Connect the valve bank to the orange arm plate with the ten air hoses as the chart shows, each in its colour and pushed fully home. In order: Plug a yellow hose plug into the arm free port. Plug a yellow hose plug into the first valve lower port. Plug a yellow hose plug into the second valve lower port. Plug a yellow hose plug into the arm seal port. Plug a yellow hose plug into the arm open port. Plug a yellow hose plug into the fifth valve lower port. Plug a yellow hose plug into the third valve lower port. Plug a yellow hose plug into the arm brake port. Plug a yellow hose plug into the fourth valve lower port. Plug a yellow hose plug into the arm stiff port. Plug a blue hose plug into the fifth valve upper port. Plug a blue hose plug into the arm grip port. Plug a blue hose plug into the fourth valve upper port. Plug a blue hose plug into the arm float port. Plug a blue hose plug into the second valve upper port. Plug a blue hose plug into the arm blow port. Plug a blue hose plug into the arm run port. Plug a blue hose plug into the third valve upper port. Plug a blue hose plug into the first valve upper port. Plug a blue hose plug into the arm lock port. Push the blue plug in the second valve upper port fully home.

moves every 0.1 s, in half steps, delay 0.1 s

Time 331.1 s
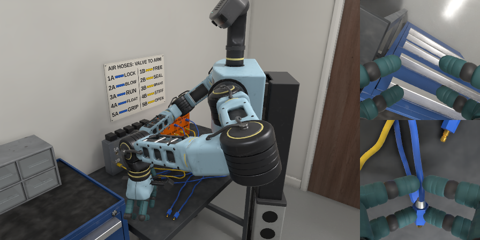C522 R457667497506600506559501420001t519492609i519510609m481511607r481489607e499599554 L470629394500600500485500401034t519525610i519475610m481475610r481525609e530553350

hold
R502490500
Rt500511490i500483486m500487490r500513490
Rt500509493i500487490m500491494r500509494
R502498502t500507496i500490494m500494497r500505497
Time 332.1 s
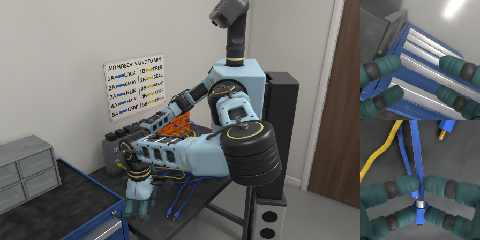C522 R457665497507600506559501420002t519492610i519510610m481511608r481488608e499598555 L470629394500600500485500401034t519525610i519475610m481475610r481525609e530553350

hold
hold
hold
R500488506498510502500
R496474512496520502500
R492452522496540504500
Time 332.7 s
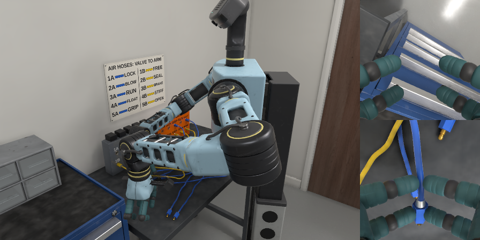C522 R457664498506600505556500417002t519492610i519510610m481511608r481488608e499598556 L470629394500600500485500401034t519525610i519475610m481475610r481525609e530553350

R488432530496556506500
R485418538496570508500
R481414546498576510500
R477424554498580510500
R471436562500582512500
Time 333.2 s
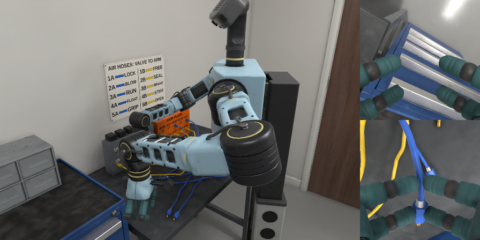C522 R453650505501600500515500401002t519492610i519510610m481511608r481488608e502596564 L470629394500600500485500401034t519525610i519475610m481475610r481525609e530553350

R467454572500584512500
R463470579502584512500
R461480583504580512500
R459490583504576512500
R461510573504562508500
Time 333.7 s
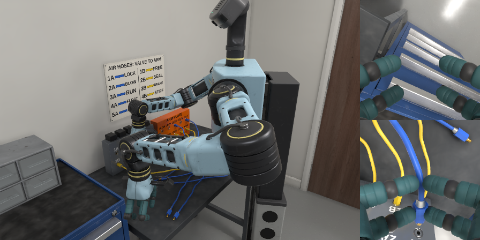C522 R445643520494600503459500409002t519492610i519510610m481511608r481488608e505594570 L470629394500600500485500401034t519525610i519475610m481475610r481525609e530553350

R463532561504546506500
R469550544504526504500
R474556532
R484546520
R490532512
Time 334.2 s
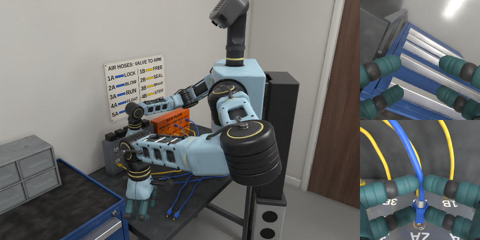C522 R438652529492600506442501419002t519492610i519510610m481511608r481488608e506596570 L470629394500600500485500401034t519525610i519475610m481475610r481525609e530553350

R496518506
hold
hold
hold
hold
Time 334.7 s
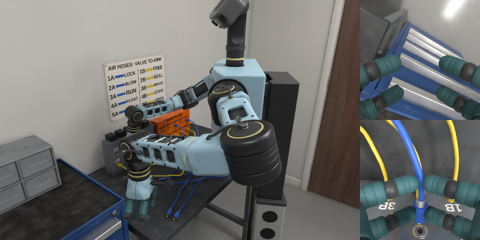C522 R437654529492599507442501419002t519492610i519510610m481511608r481488608e506596569 L470629394500600500485500401034t519525610i519475610m481475610r481525609e530553350

hold
R496498504500500504500
R492496506502500506500
R486496510
R484496512
R484498514
R484498516
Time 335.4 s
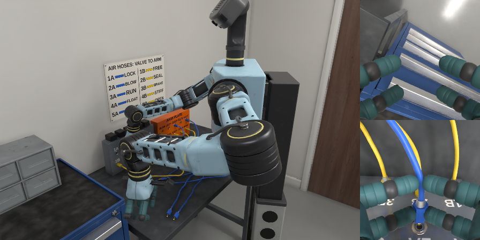C522 R435654531489599507442500419002t519492610i519510610m481511608r481488608e505596569 L470629394500600500485500401034t519525610i519475610m481475610r481525609e530553350

R482498518
R480498518
R480498518t500505497r500502499
R482500516t500505496m500497498r500503498
R484500516t500506496i500493495m500496498
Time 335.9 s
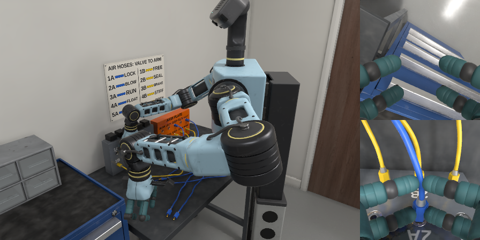C522 R432654533489599507442500419002t519492610i519510610m481511608r481488607e504595568 L471629393500600500485500401034t519525610i519475610m481475610r481525609e530553350

R488500514i500492495r500504498
R494500508m500495497
R500500504t500507495i500491494r500505497
R502502502500500500500m500494496r500506497
Ri500490493m500493495r500506496
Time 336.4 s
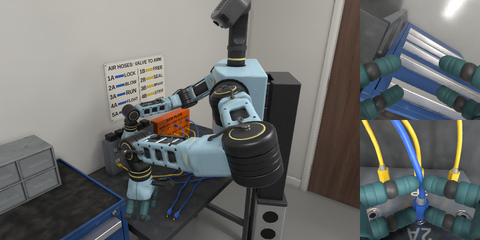C522 R432654533489599508442500419001t519492610i519510609m481511608r481489607e504595568 L471629394500600500485500401034t519525610i519475610m481475610r481525609e530553350

Rt500508494r500507496
Ri500489492m500492495
Rt500509493i500488491m500491494r500508495
Rm500491493
Rt500507494i500490492m500492494r500507495
Rt500500497i500498496m500498498r500501499
Rt500491498i500507499m500506500r500494501
Rt500489499i500510500m500508501r500491502
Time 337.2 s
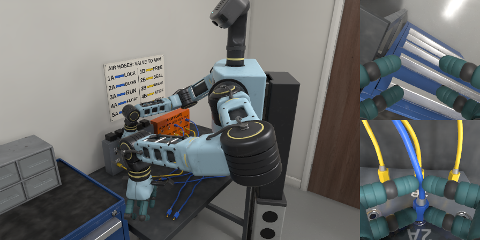C522 R432654533489599508442500419005t519490608i519510608m481512607r481488607e504595568 L470629394500600500485500401034t519525610i519475610m481475610r481525609e530553350

Rt500489501i500510501m500509502r500491502
Rt500495501i500506501m500505501r500495501
hold
hold
R506500498498502496500
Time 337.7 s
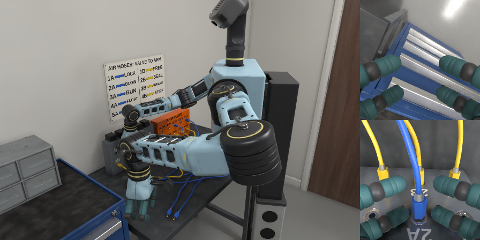C522 R431654533489599508442500419023t519480609i519520609m481520609r481480609e504595568 L470629394500600500485500401034t519525610i519475610m481475610r481525609e530553350

R512502494494504490500
R518504488488508484500
R524504484486510480500
R522504486486508482500
hold
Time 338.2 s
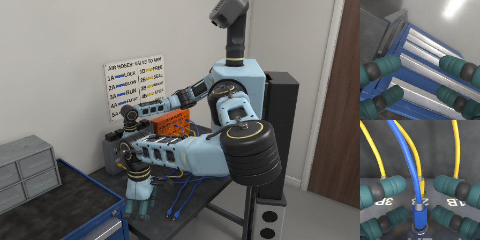C522 R434655531499600501438500421024t519480609i519520609m481520609r481480609e503595567 L470629394500600500485500401034t519525610i519475610m481475610r481525609e530553350

Re496494500
hold
hold
hold
R504498500t500505500i500495500m500495500r500505500
R504500500
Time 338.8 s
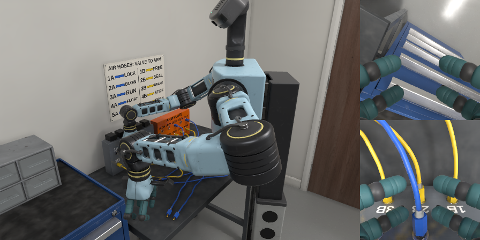C522 R435655530501600499438500422023t519480609i519520609m481520609r481480609e503595567 L470629394500600500485500401034t519525610i519475610m481475610r481525609e530553350

R504500500t500505500i500495500m500495500
Rt500505500i500495500m500495500r500505500
Rt500505500i500495500m500495500r500505500
Rt500505500i500495500m500495500
Rt500505500i500495500m500501500r500499500
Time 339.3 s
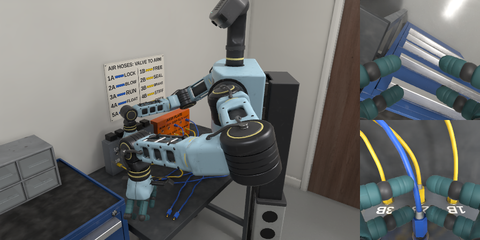C522 R435655530501600499438500422007t519489609i519512609m481513609r481487609e503595567 L470629394500600500485500401034t519525610i519475610m481475610r481525609e530553350

Rt500505500i500495500m500501500
Rt500505500i500495500
Rt500500499i500500499m500499500r500501500
Rt500502497i500496496m500494496r500506496
Rt500507494i500489491m500487491r500513492
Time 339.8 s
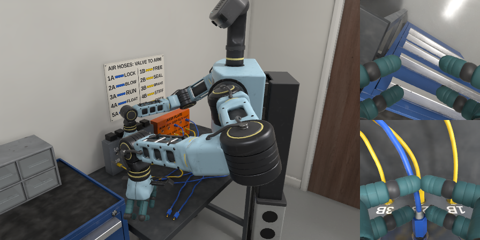C522 R435655530501600499438500422000t519494608i519507608m481512609r481487609e503595567 L470629394500600500485500401034t519525610i519475610m481475610r481525609e530553350

R498500506t500511491i500484486m500482485r500518486
R492500510i500485487m500484487
R486500514t500508493i500487489m500487490r500514489
R482500518t500507495i500489492m500490493r500511492
R482500518t500505497i500492495m500493496r500508495
